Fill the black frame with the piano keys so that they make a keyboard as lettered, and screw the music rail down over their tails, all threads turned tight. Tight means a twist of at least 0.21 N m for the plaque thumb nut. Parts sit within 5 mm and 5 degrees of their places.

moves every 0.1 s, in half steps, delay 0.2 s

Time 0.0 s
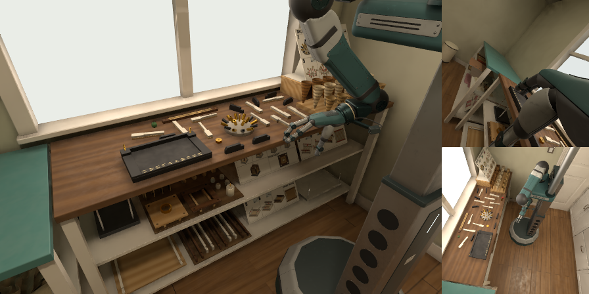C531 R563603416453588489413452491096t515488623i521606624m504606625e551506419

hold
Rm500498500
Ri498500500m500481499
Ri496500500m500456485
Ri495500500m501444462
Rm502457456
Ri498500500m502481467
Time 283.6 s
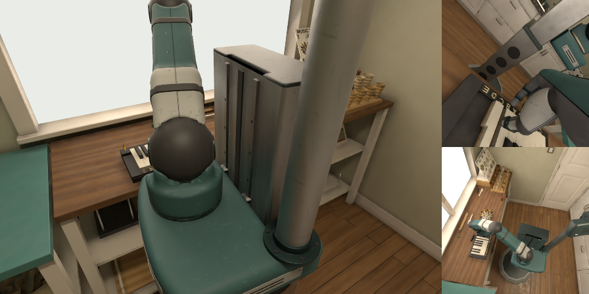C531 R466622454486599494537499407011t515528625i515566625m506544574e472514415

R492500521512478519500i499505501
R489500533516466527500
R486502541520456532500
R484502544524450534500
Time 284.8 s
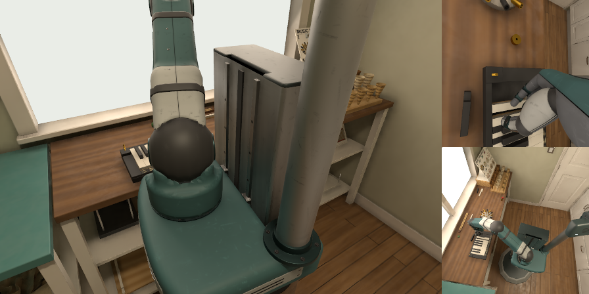C531 R455622478442581493581556481012t515528624i515566625m506544574e473510412

R478500546527442505500
R478500546528442504500
R477500544531442500500
R477498544530444498500
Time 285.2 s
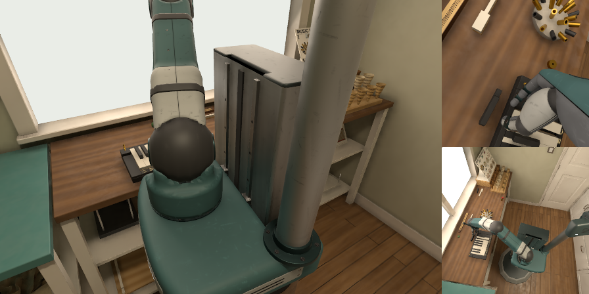C531 R451622487443580484575560528012t515528624i515566625m506544574e473512413

R477498544529444495500
R475498543530444493500
R475498543530444490500
R475498543532444487500
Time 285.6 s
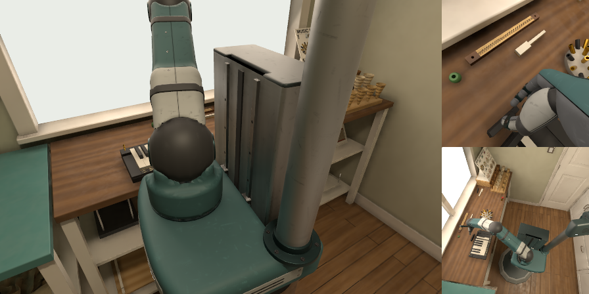C531 R446622497453586478555547569012t515528624i515566625m506544574e471514414

R473500542533446485500
R473498540532448482500
R473498540533448481500
R476500539533450478500
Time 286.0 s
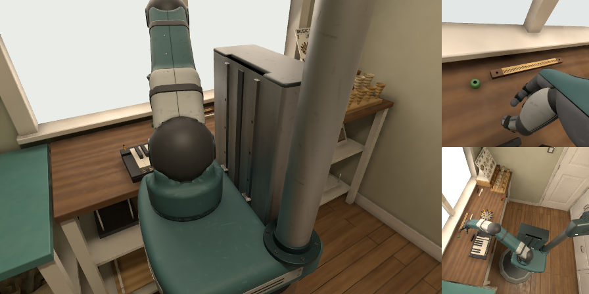C531 R441622507471594483523524594012t515528624i515566625m506544574e469517416

R476500539534452476500
R474500538535452475500
R473500535536454473500
R475500536536456473500
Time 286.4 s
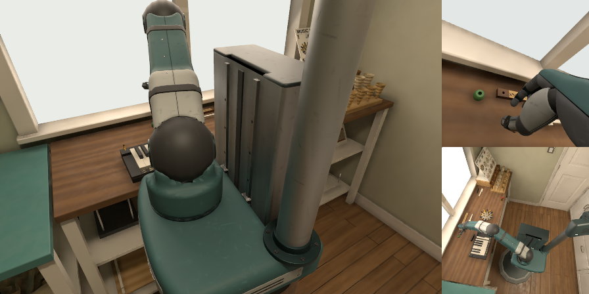C531 R437622516491600500487499599012t515528624i515566625m506544574e466521417

R477502533534462472500
R481502526528470475500
R486500519521478482500
hold
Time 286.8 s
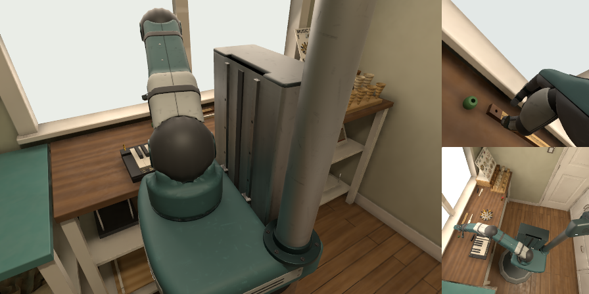C531 R432622525509596525455481587012t515528624i515566625m506544574e463525419

R499500502504498498500
hold
hold
B499500503
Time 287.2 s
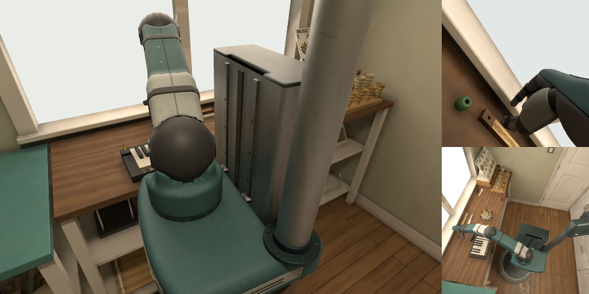C531 R431622527512594533447478582012t515528624i515566625m506544574e463526419

B495500514
B489500530
R500500500 B485499542
R498500499 B486499540
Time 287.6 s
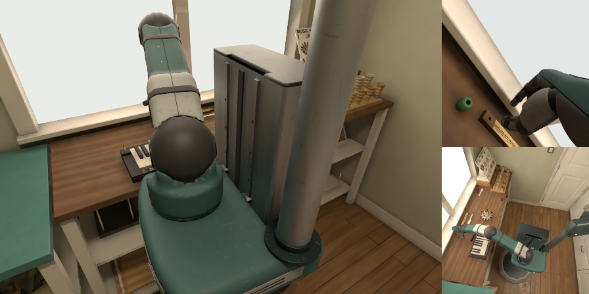C531 R428622526512594533446478581012t515528624i515566625m506544574e463526419

R498500499500500500500 B492500524
B496500508
R500500500 B493500499
R502500501 B487500498
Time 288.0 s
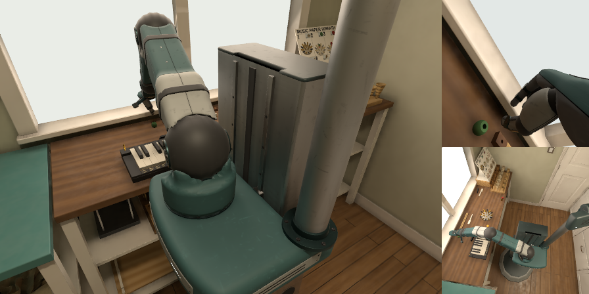C531 R417622521508594534438478576012t515528624i515566625m506544574e461526418

B480500500
B474500502
B468500503
B463499504
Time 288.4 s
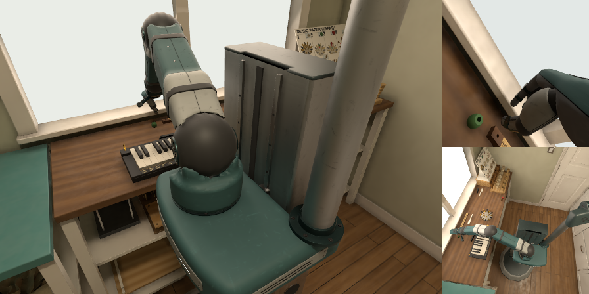C531 R424622525509594534439478576012t515528624i515566625m506544574e468526422

B458499504
B453499502
B448499501
B443499501
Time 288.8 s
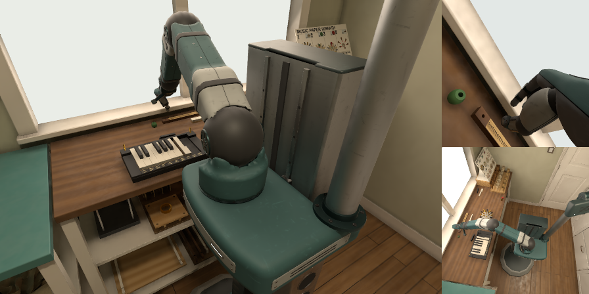C531 R438622533509594534439478576012t515528624i515566625m506544574e484526431

B440499500
B437499499
B434500499
B431500499
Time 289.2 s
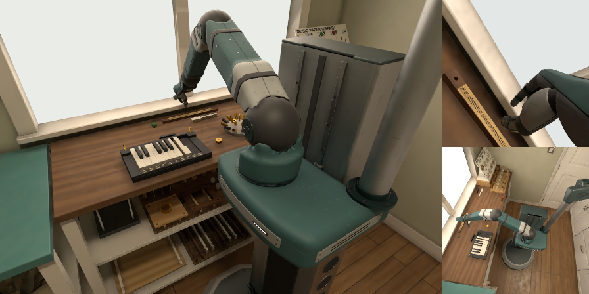C531 R459622546508594534439478576012t515528624i515566625m506544574e506526445

B429500500
B428500500
B428500500
B427500500
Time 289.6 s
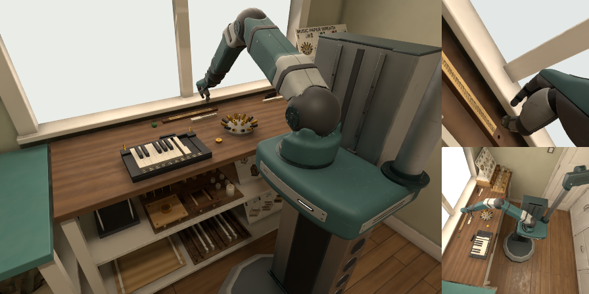C531 R485622562508594534439478576012t515528624i515566625m506544574e532526461

B427500500
B428500500
B430500500
B432500500
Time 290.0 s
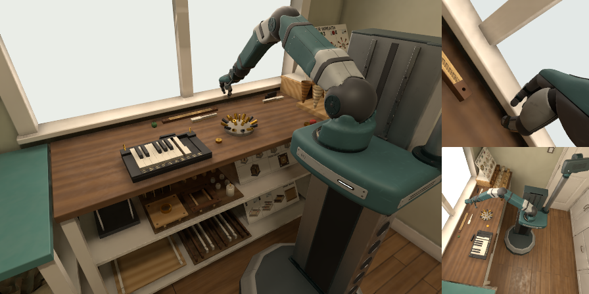C531 R513622579508594534439478576012t515528624i515566625m506544574e559526477

B435500500
B438500500
B441500500
B445500500
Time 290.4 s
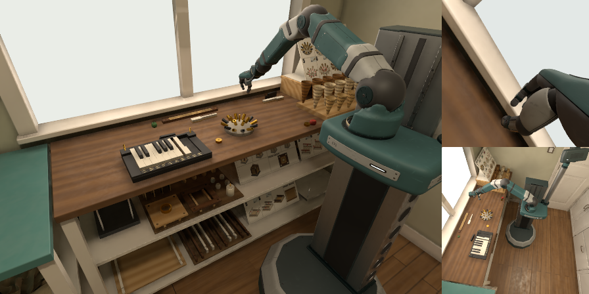C531 R538622594508594534439478576012t515528624i515566625m506544574e584526492

B449500500
B454500500
B459500500
B465500500
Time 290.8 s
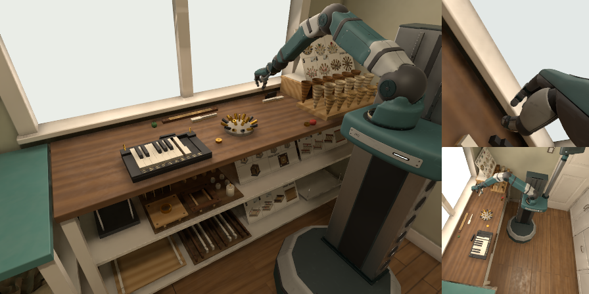C531 R558622606508594534439478576012t515528624i515566625m506544574e604526504

B470500500
B476500500
B483500500
B489500500
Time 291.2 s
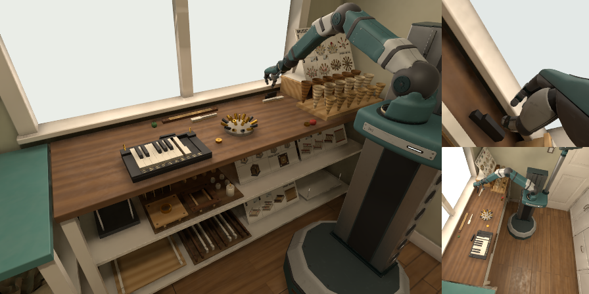C531 R570622614508594534439478576012t515528624i515566625m506544574e615526511

hold
hold
hold
hold
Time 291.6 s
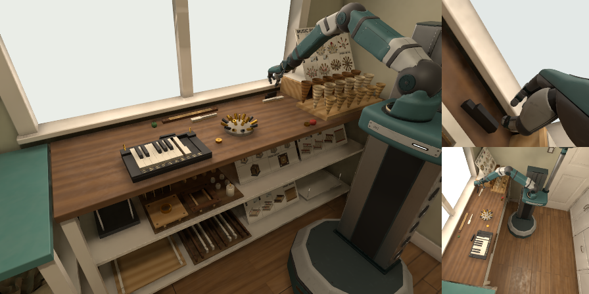C531 R574622616508594534438478576012t515528624i515566625m506544574e617526512

hold
R498522499
R497544498
R497554498
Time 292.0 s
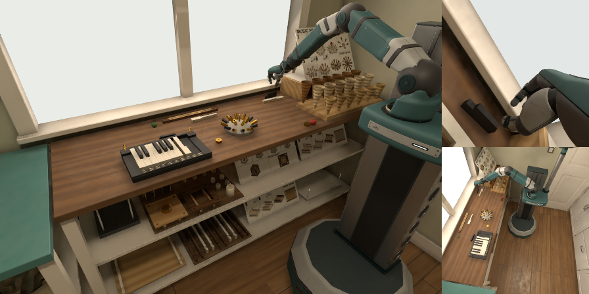C531 R574622616508594534439478576012t515528624i515566625m506544574e617527513

R497550498
R498540499
R500530500
R500516500
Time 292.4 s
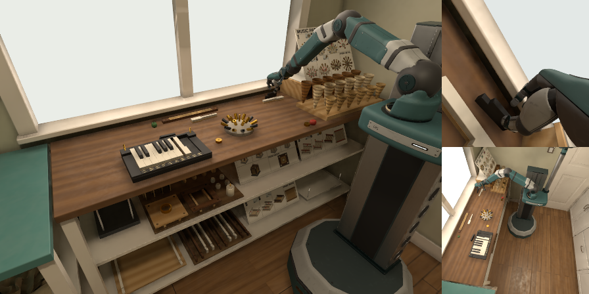C531 R573633615508594534438478576012t515528624i515566625m506544574e616534515

hold
hold
R498498499t500505500i500495500
hold
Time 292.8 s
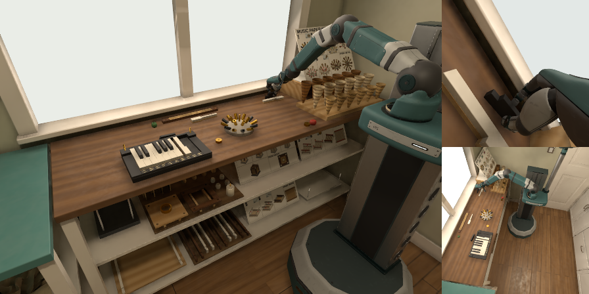C531 R573636615508594534438478576012t515528624i515566625m506544574e616536515

Ri501494500
Rt500504500i501494500
Rt500503500
Rt500503500
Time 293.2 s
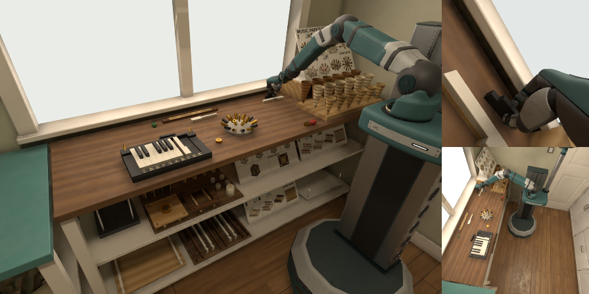C531 R573636615508594534438478576004t515533624i516560626m506544574e616536515

R502500501t500501500i500497499
Rt500505498i501493497m500500499
Rt501509497i502489496m500500497
Rt501510497
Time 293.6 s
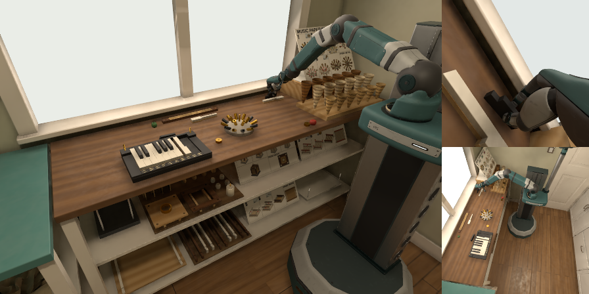C531 R573636615508594534438478576002t515533624i516558625m506544574e616536515

R500496500m500500497
R500476500t501510497m500500497
R498456492500498500500m500500497
R493452462498496499500m500500497
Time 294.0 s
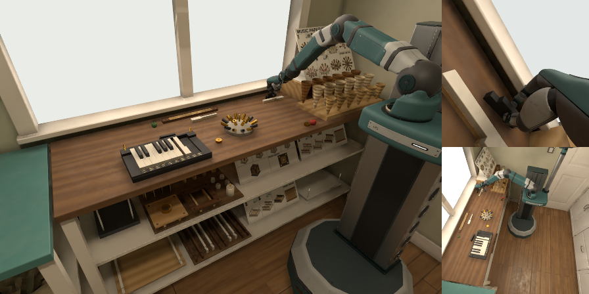C531 R573634615508594534438478576001t515534624i517557625m506544570e616534515

R488462429497494498500
R484478405497490498500i501491497m500500497
R479494395497488498500
R479500390497488498500
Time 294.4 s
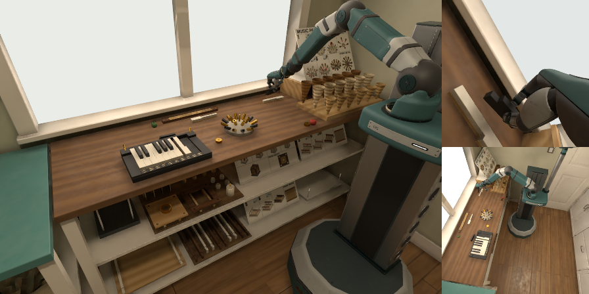C531 R571626602508594533435479573001t515534624i517557625m506544567e615520508

R479502390497488498500m500500497
R479500390497488498500
R479502390495486497500
R478502389495486497500
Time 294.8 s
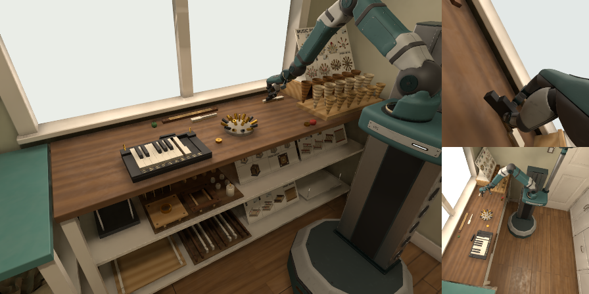C531 R567626578506594533428481567001t515534624i516557625m507544564e613510499

R478502389497484498500
R478500389497484498500
R478500389495482497500
R478500389496482495500
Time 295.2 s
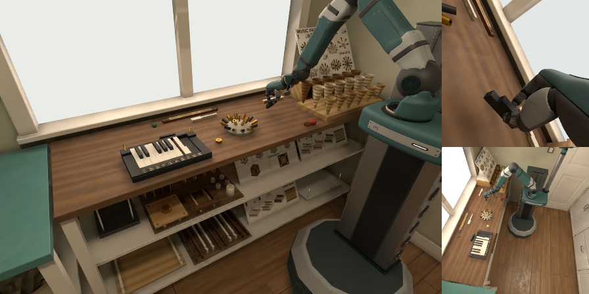C531 R562626555504595531421484559001t515534624i516557625m507544563e610502490

R478502389497480498500
R477502386497480498500
R479502387497478498500
R477500391498478496500
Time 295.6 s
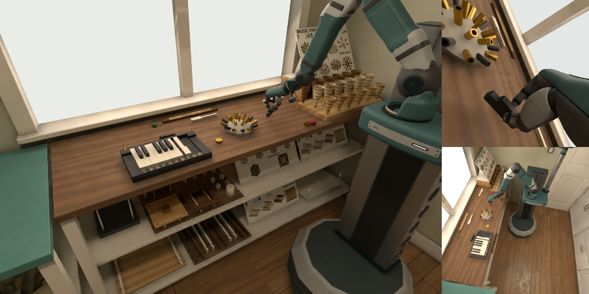C531 R558626531502595530413487547001t515534624i516557625m507544563e608497481

R477500394498478496500
R481500410497480498500
R484502431497486498500
R490502460498492499500
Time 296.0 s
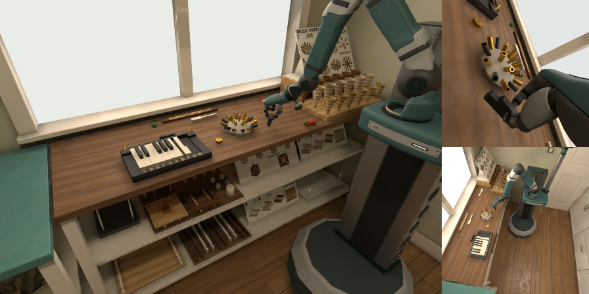C531 R555626510499596529406489533001t515534624i516557625m507544563e605494472

hold
hold
R498500496
R498502496
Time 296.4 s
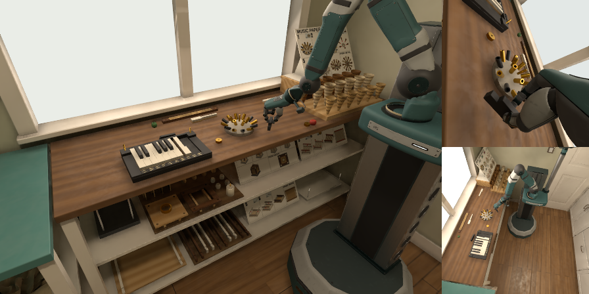C531 R553626505499596528405490529001t515534624i516557625m507544563e604494470

R499522494501500503500
R499542494498502506500
R498546496500502504500
R498536499t501508498i501493498m500501500
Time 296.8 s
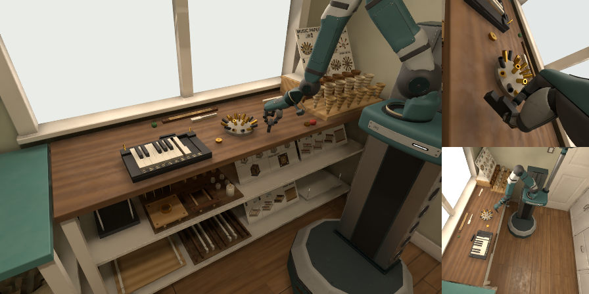C531 R553631504497596528405488530001t515534624i516557625m507544563e600497472

R501520498t500503499i500498499
Rt500499500i500501500m500499500
Rt500497500i500503500m500499500
Rt500495500i500505500
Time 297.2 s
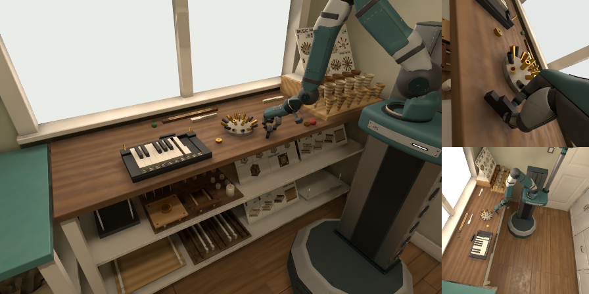C531 R553636504496596528405487530003t515533624i516558625m507545563e596502475

Rt500492500i499509500m500501504
Rt500495500i499507500m500500504
Rm500500508
R500496500
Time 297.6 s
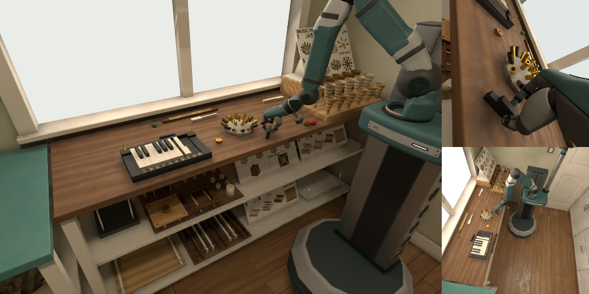C531 R553636504496596528405487530013t515526624i516566625m507544566e596501475

R500486500m500500505
R500472500t500494500i500506500
R500456500t500482500i500518500m499500502
R500444500t500471500i500529500m499500502
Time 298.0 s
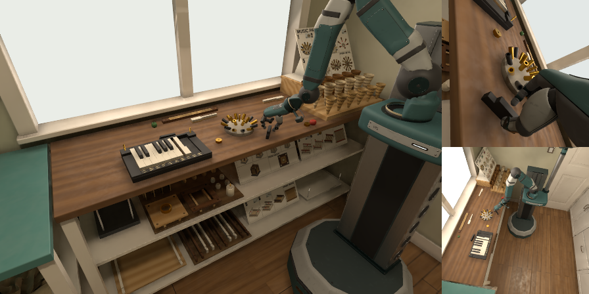C531 R553633504496596528405487530015t515525624i515568625m507544572e599499473

R500448500
R500460500m500500501
R499478502
hold
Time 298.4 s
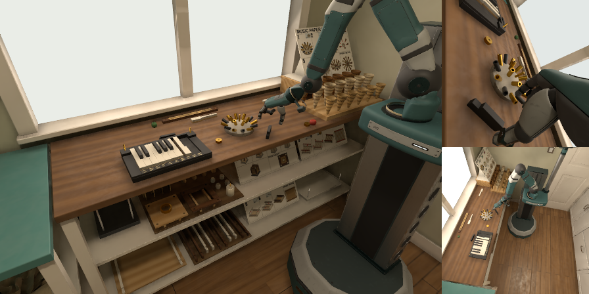C531 R553622503496596528405487530057t515498624i515596626m506544574e607491468

hold
hold
R500482500
R500468500
R501476498
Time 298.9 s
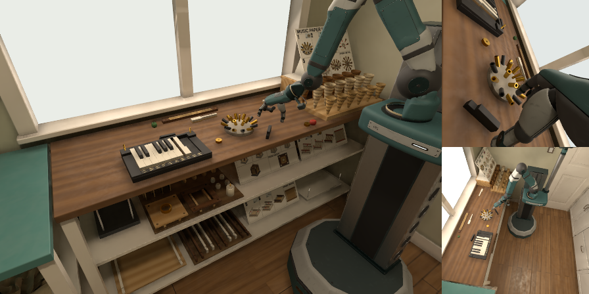C531 R553621504496596528405487530059t515496624i515597625m506544574e608489467

hold
hold
hold
hold
